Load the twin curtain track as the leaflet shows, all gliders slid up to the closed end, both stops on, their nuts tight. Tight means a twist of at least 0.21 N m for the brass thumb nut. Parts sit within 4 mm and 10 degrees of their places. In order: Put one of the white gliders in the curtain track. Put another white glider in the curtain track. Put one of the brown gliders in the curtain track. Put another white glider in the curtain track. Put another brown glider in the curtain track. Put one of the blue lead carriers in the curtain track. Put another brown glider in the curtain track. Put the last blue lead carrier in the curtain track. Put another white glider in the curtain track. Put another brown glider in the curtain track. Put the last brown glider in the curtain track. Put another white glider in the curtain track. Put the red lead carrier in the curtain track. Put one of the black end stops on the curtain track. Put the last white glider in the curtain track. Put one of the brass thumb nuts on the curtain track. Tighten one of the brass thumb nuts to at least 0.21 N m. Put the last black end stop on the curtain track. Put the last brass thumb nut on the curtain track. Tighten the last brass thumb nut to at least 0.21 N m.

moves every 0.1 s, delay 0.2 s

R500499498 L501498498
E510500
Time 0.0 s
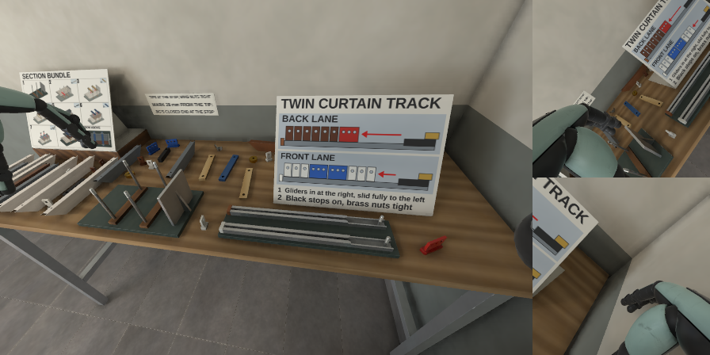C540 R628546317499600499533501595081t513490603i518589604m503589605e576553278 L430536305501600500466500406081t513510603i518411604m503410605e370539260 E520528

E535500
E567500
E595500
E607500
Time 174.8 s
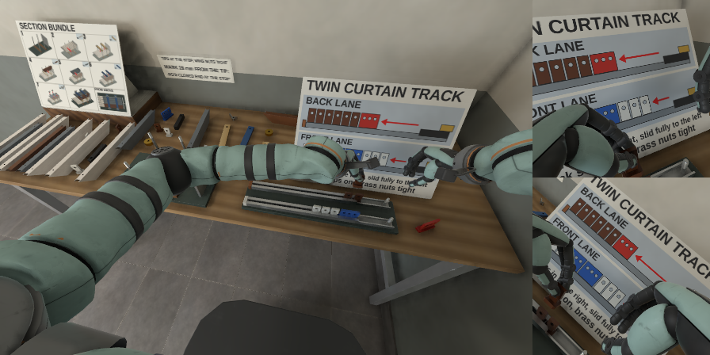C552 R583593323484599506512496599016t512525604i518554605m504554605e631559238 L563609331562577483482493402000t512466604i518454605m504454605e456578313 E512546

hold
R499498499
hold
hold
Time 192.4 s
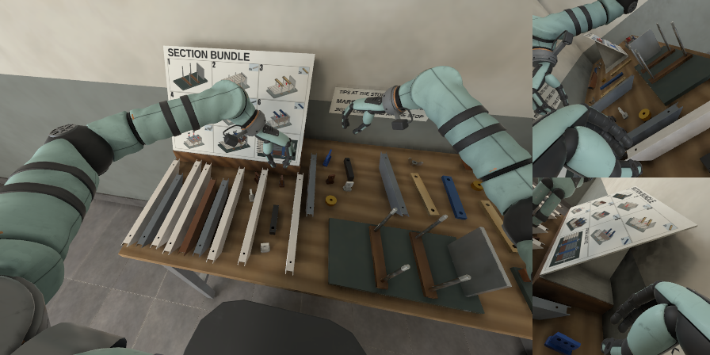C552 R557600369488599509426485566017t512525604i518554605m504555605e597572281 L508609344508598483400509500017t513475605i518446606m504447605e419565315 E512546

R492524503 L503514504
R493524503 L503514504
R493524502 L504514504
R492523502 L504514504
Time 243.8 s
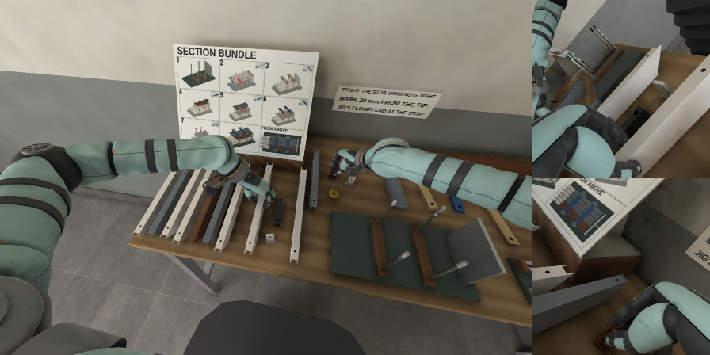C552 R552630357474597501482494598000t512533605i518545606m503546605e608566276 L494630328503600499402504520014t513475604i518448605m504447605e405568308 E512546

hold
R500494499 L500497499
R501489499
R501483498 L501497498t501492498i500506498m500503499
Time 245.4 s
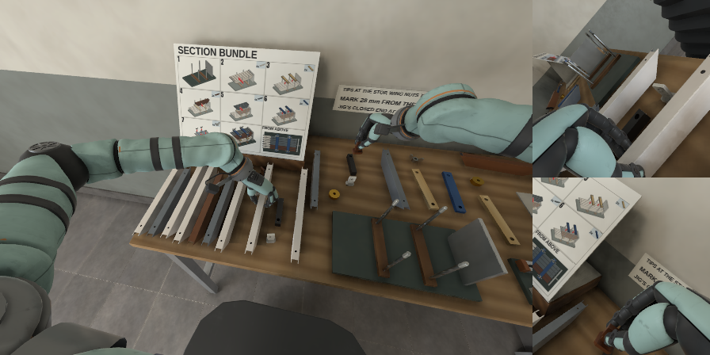C552 R560589344476597508507494600000t512533605i518545606m503546605e621541264 L497629328503600498404504526018t513481605i517452604m504450604e409568309 E512546

R501500500500500500500 L502498499500500500500
hold
hold
hold
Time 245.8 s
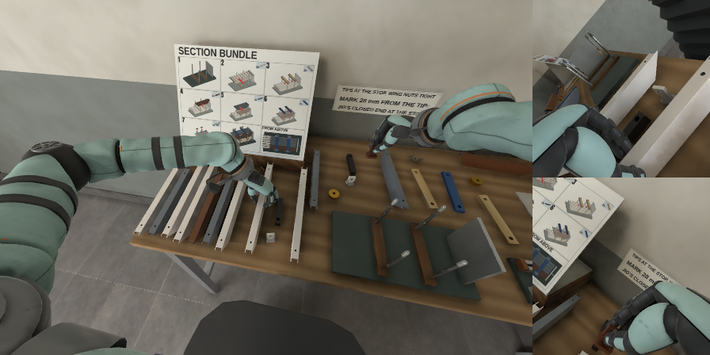C552 R562587341476597509510493599000t512533605i518545606m503546605e624539260 L496629328503600498404503527017t512482606i517454603m504450605e408568310 E512546

hold
L500499497501496500500
L497500498500492499500t499488498
L497500498500494499500t501497500
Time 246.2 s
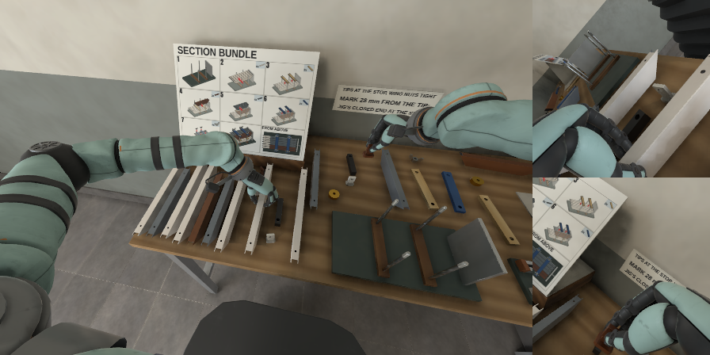C552 R562588341476597509510494599000t512533605i518545606m503546605e623539261 L496629328503600499403503525016t513480605i517453604m504450605e407568309 E512546

Lt502503500i500501499m500499500
Lt502504500i500501499m500498500
R500498499 Lt501504500i500499500m500497500
Lt501504500i500498500m500497500
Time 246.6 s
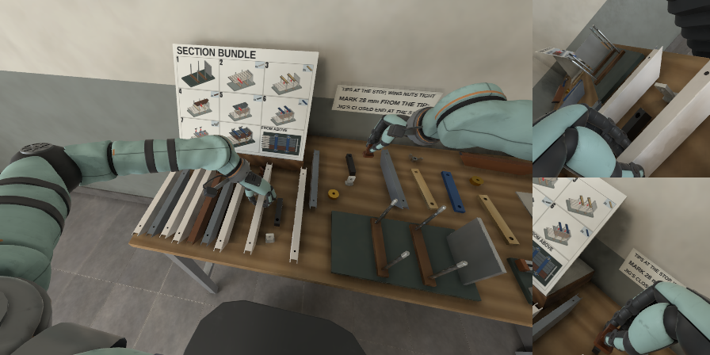C552 R561588341476597509510494599000t512533605i518545606m503546605e622539261 L495629328504600499402504520017t513480605i517452604m504449605e405568308 E512546

Lt500505500i500493501m500494501
Lt499501500i500492501m500494501
Lt499498499i500493501
Lt499496499i500495501m500497500
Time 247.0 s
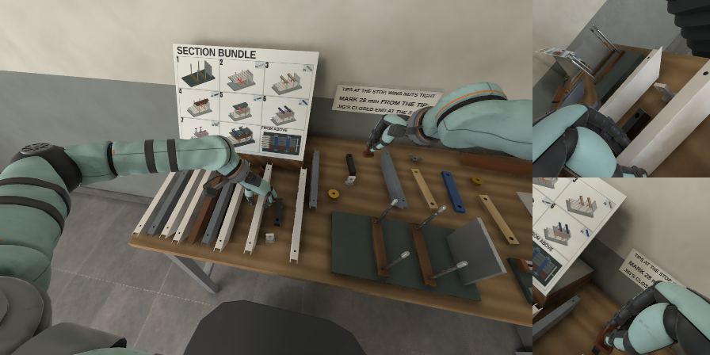C552 R562588341476597509510494599000t512533605i518545606m503546605e622539261 L495629328504600499402504520027t514485605i517447604m504444605e405568308 E512546

L500497499
L500494499
L500490499
L500485499
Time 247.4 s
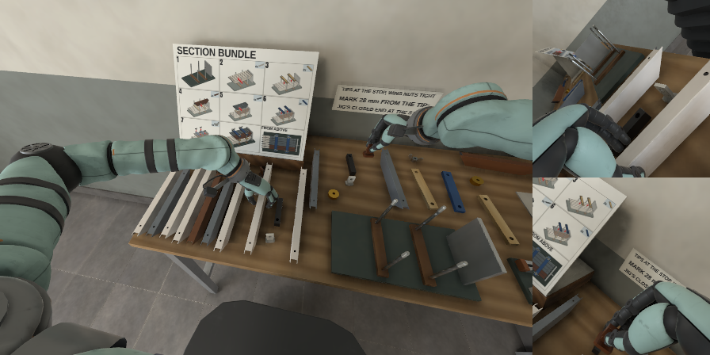C552 R562588341476597509510494599000t512533605i518545606m503546605e622539261 L495629328504600499402504520028t513482604i517441605m504440605e405567308 E512546

L500481499
L499484499
L499488499
L500493499
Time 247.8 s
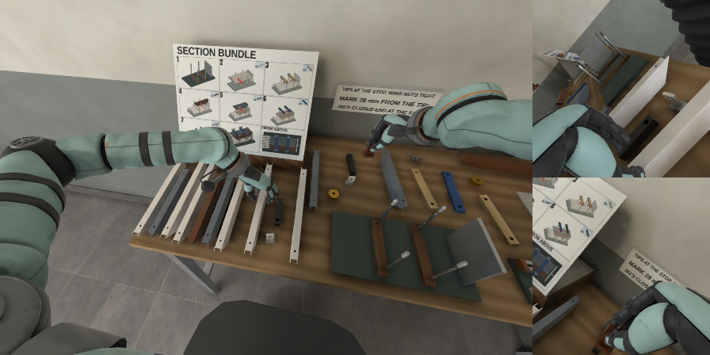C552 R562588341476597509510494599000t512533605i518545606m503546605e622539261 L495623328504600499402504519028t513482604i517441605m504440605e404564308 E512546

hold
hold
R500498497 L499498502497498499500t500497500i500503500m500503500
R501497495 L498498506494496498500t500491500i500506500m500505500
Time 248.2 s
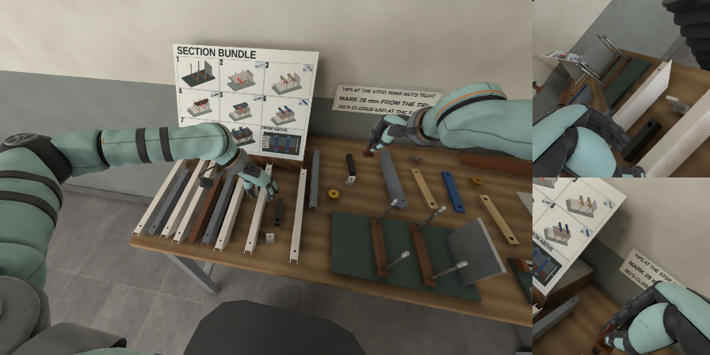C552 R562588341476597509510494599000t512533605i518545606m503546605e622539261 L495621328504600499402504520028t513482604i517441605m504440605e404563309 E512546

R502496493500501500500 L497499510490494497500t500495500
R503495492500502500500 L496499512487493496500t500496500i500506500m500505500
R504495491500502500500 L495499514487492496500t500496500i500505500m500505500
R504495491499502500500 L495500514487492496500i500503500m500505500
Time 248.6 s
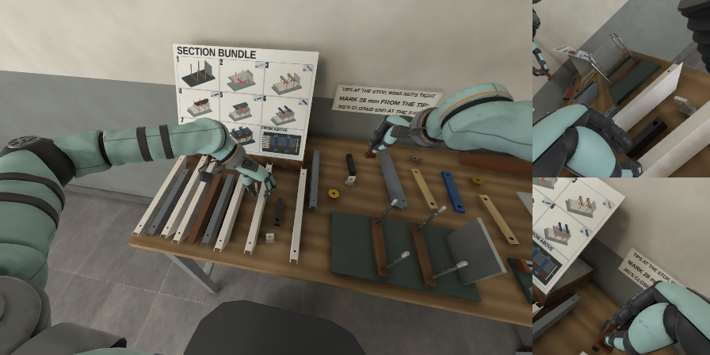C552 R563587338476597509512494599000t512533605i518545606m503546605e623538259 L494621332509598485401510510017t513476604i517447606m504445605e405565308 E512546

R503495490499502500500 L496500514486492495500t499500500m500501500
R503495490500502500500 L496499514486491495500t500496499i500504499m500502499
R503495491500502500500 L496499514486491496500t500498500i500501500m500501500
R503495491 L496499514487491496500t500497499i500502499
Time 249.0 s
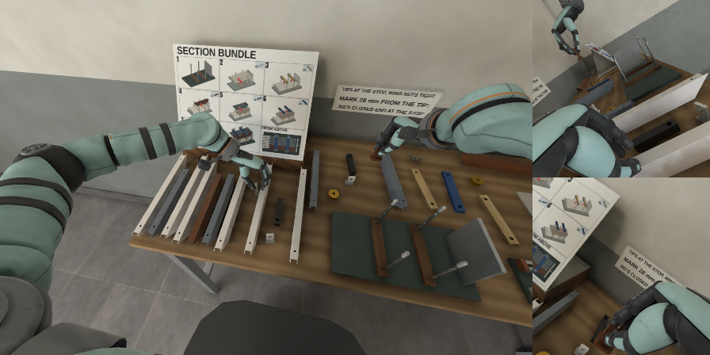C552 R564585335476597509514494599000t512533605i518545606m503546605e624537257 L493621337517593468402517497011t513473604i517450606m504449605e406568308 E512546

R503496491499501500500 L496499514487491496500t500500501i500498500e508514500
R504496491499502500500 L496499513487492496500e510518499
R503495490500502500500 L496501512488493496500
R503494490500502500500 L497503510489493496500e512516498
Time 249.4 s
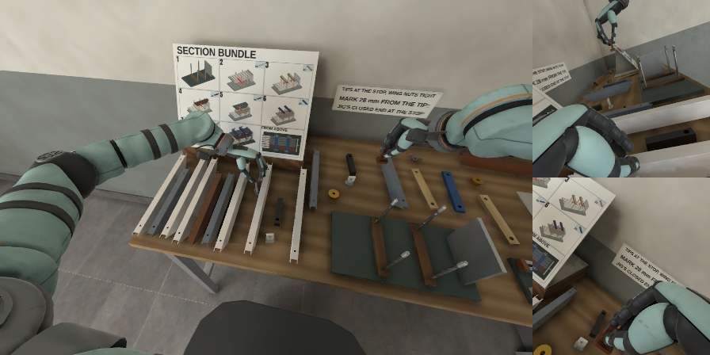C552 R566584332476597509517495598000t512533605i518545606m503546605e626536254 L491620343528583452404520480008t513471604i517451605m504450605e408572308 E512546

R504495491499502500500 L499506507
R503496491499502500500 L500509504e510512499
R502496492 L500508502
R502496495500501500500 L500505501500500500500e507509499
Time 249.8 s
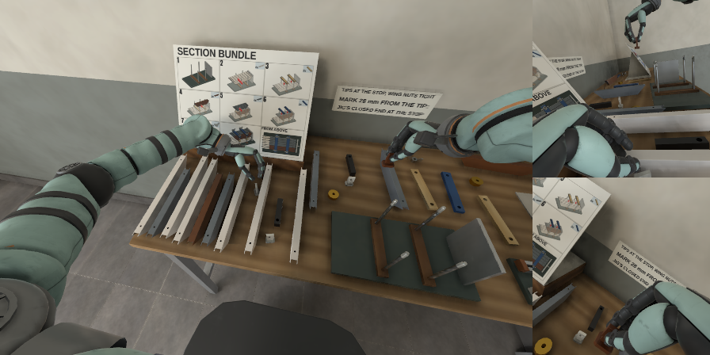C552 R567582328476597509520495598000t512533605i518545606m503546605e627534250 L491623347535575445407521470009t513471605i517450605m504450605e414580308 E512546

R501497497 L500502500
hold
hold
hold
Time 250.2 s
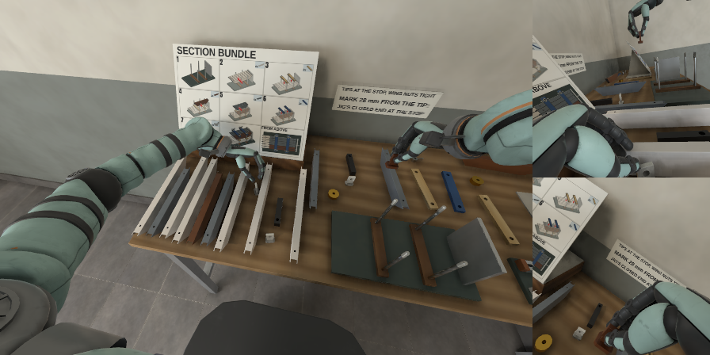C552 R568581326476597510521496598000t512533605i518545606m503546605e628533248 L491625348535575444407521470009t513471605i517450605m504450605e415583307 E512546

hold
L499499498
L499500497
L499501497e502506498
L499502496
L498503495500500501500
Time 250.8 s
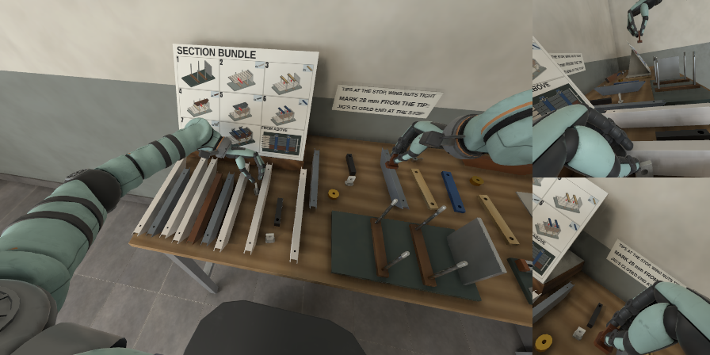C552 R568582326476597510521496598000t512533605i518545606m503546605e628533248 L491625347535575444407521470009t513471605i517450605m504450605e415583307 E512546

L498503496
L499503496
Rt504510496i498490496m501498499 L499503496
L498503496
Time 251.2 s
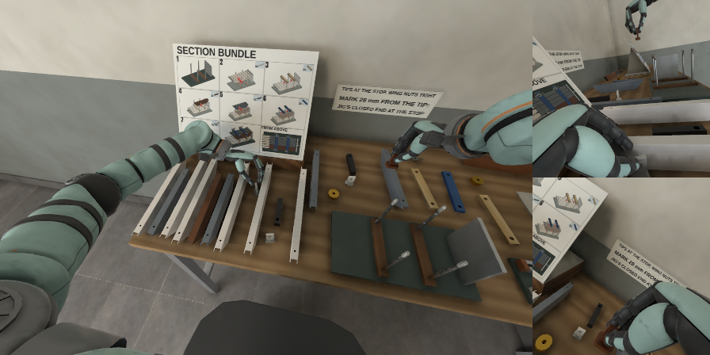C552 R568581326476597510521496598000t512533605i518545606m503546605e628533248 L490627346534576444407520470009t513471605i517450605m504450605e414584306 E512546

L499503496
L499503496m499499500
L499502496
L500501497t500500499
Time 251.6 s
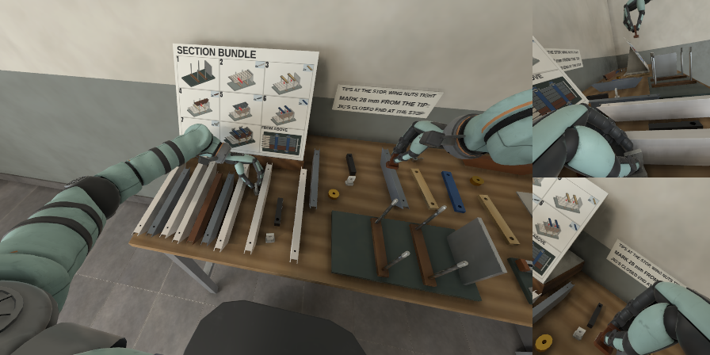C552 R568581326476597510521496598000t513533604i517545606m504545604e628533248 L490629344534576444407521470008t513471605i517450605m504451605e413586304 E512546

Lm500499500
hold
hold
Rt502510497m500499500
L500499498
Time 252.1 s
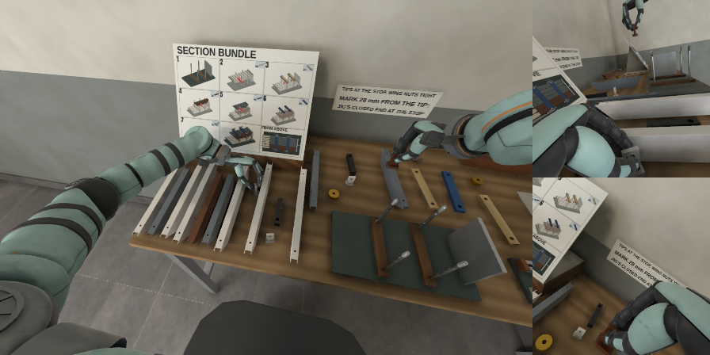C552 R568581326476597510521496598000t513533604i517545606m504545604e628533248 L490630344534576444407521470008t513471604i517450605m503451605e413586304 E512546

L499499496m500498501
L499499495
L499499496m501498501
hold
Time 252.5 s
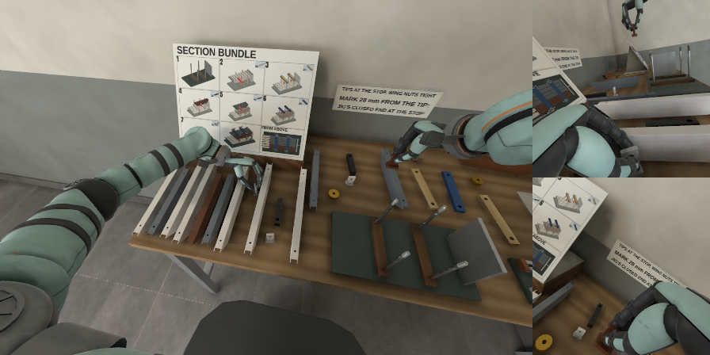C552 R568581326476597510521496598000t513532605i517544606m504546605e628533248 L489630343535576444407520470008t513471604i517450605m503450605e413586304 E512546

Lt499500501
Lt499501501
Lt499499500i500503500m500503500
Lt500494500i500505500m499505500
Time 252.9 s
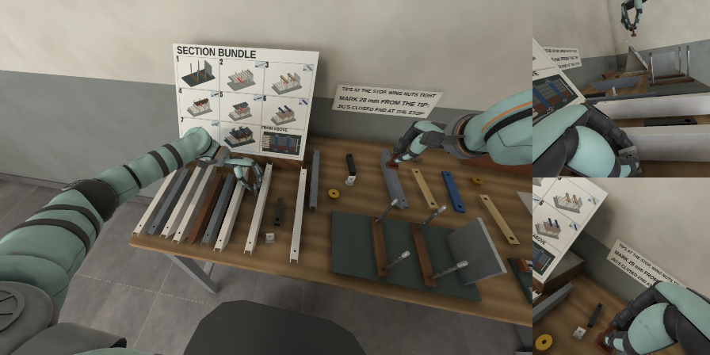C552 R568581326476597510521496598000t513532605i517544606m504546605e628533248 L489630343534576444407520470009t513471605i517450605m504450605e412586303 E512546

Lm499505500
Lt500495500i500505500m500506500
Lt500497499i500502499m500501499
Lt501493497i500505498m500501498
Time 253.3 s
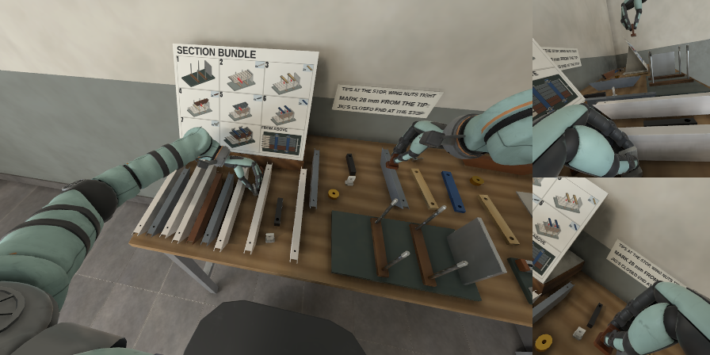C552 R568581326476597510521496598000t513532605i517544606m504546605e628533248 L489630343534576444407520470002t513468605i518453606m503454606e412586303 E512546

Lt501489496i500507497m500502498
Lt501490496
Lm500504499
L500497499
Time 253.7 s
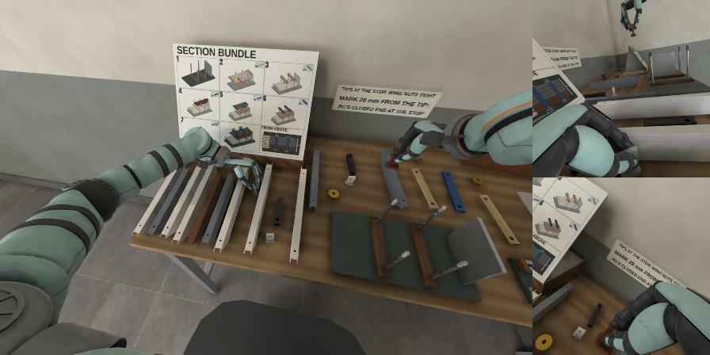C552 R568581326476597510521496598000t513532605i517544606m504546605e628533248 L489630343534576444407520470000t513467604i518454605m503454605e412586303 E512546

L500494499
L499489499
L498484499
L498481499
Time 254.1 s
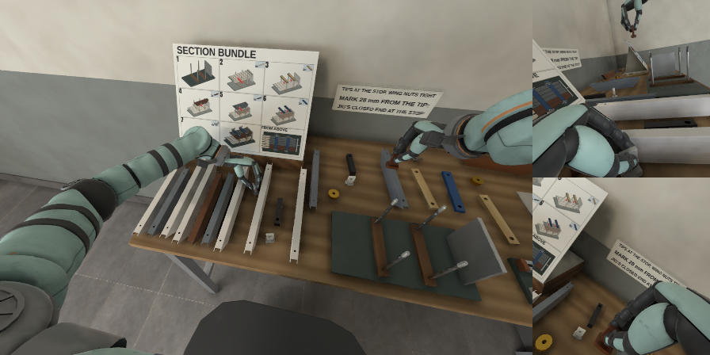C552 R568581326476597510521496598000t513532605i517544606m504546605e628533248 L489629343534576444407520470000t513467604i518454605m503455605e412586304 E512546

L498480499
L497479499500499500500
L497476500500497500500
L496473500499493500500
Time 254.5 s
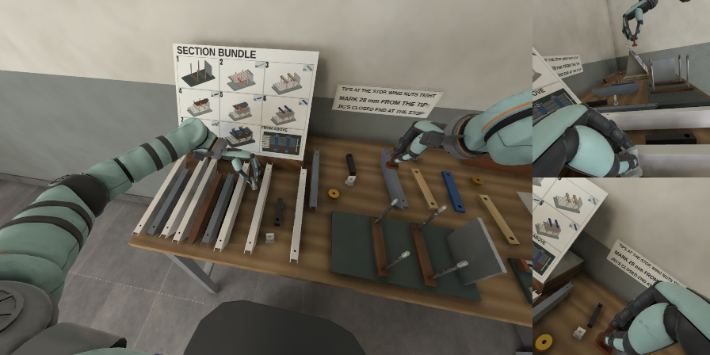C552 R568581326476597510521496598000t513532605i517544606m504546605e628533248 L488620343535576445407520470000t513467604i518454605m503455605e408582304 E512546

Rt501511497i500491497 L495469499498489500500
L494465499498485500500
L494463500499483500500
L494464500499483501500
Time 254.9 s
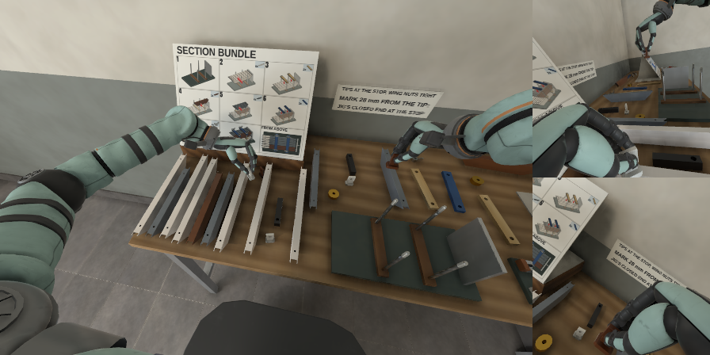C552 R568581326476597510521496598000t512533605i517545606m504546605e628533248 L487607343543575450413519454000t513467604i518454605m503455605e399575301 E512546

L494467500498483501500
L493472501498483500500
L492479501498484500500
L491485501498484501500
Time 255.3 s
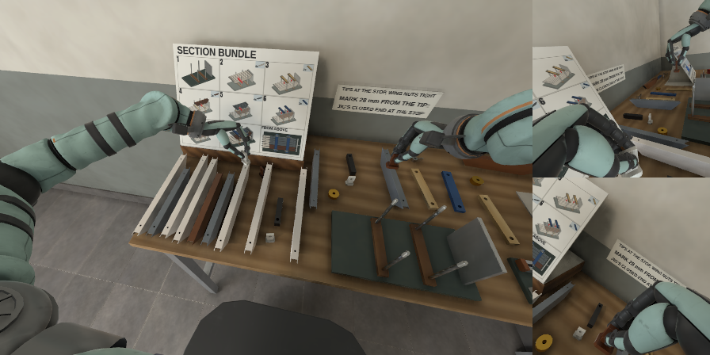C552 R568581326476597510521496598000t512533605i517545606m504546605e628533248 L484593345553575461428517433000t513467604i518454605m503455605e390564297 E512546

L490489501498483501500
L491490501499483500500i499507497
L492490500499483501500
L491490500499483501500
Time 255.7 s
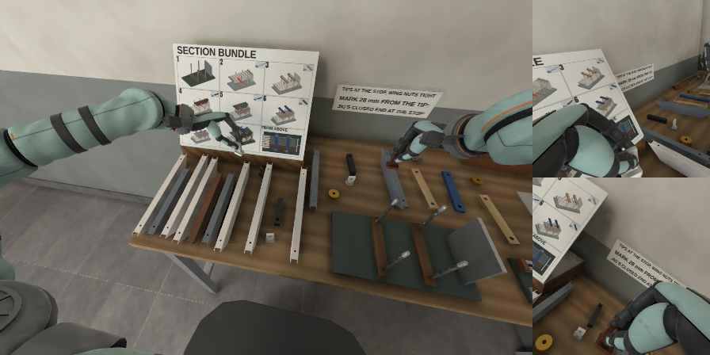C552 R568581326476597510521496598000t512533605i517545606m504546605e628533248 L481589346560575472444514418000t513467604i518454605m503455605e385557293 E512546

L491489501498484501500
L492489501498485501500
L494492500499487501500
L496494500499490500500
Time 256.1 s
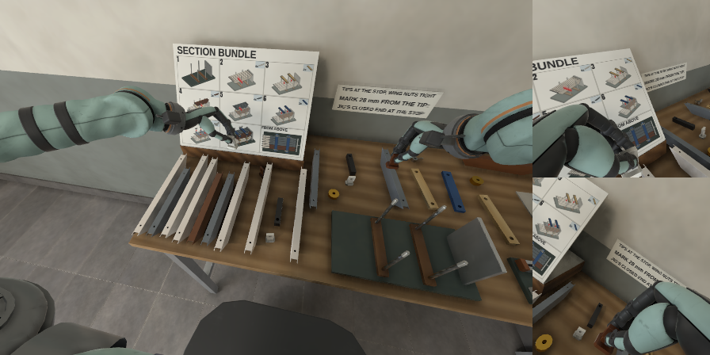C552 R568581326476597510521496598000t512533605i517545606m504546605e628533249 L478585348564575486466511407000t513467604i518455605m503455605e381547289 E512546

Rt503510496m499498499 L498496500500495500500
hold
hold
hold
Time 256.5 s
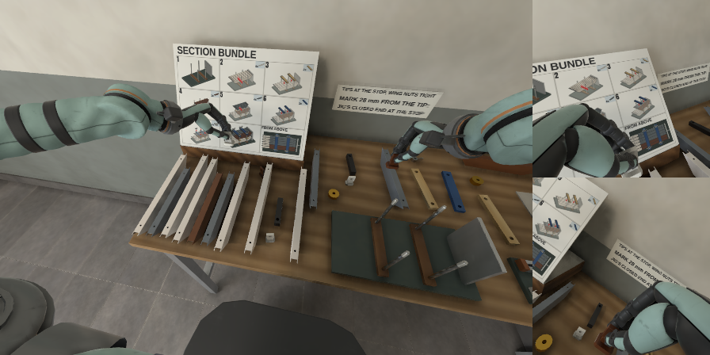C552 R568581326476597510521496598000t512533605i517545606m503546605e628533249 L476583348565576493477511403000t513467604i518455605m503455605e380544287 E512546

L500498498
B499496500
B498490500
L502498498 B497483500
